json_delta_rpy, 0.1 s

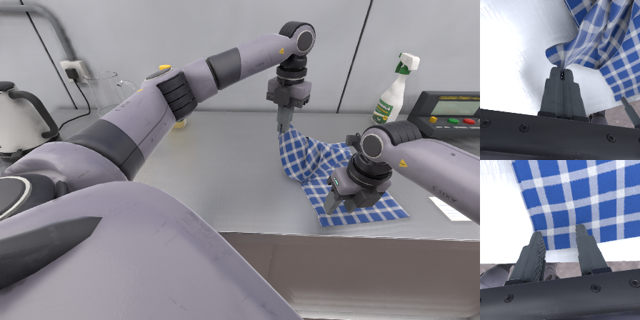R 501 134 41, 12 15 -98, 80 -60 0, 40. L 544 348 149, 0 -1 -100, 18 -98 0, 3. Head 47 38. Camera 117 63 422, 54 58 -61, 73 -68 0

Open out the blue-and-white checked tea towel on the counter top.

{"right": {"position": {"x": -0.3, "y": 2.1, "z": -4.3}, "rotation": {"roll": 0.2, "pitch": -0.5, "yaw": -0.3}}, "left": {"position": {"x": 0.0, "y": -0.1, "z": 0.0}, "grip": 0.06}}
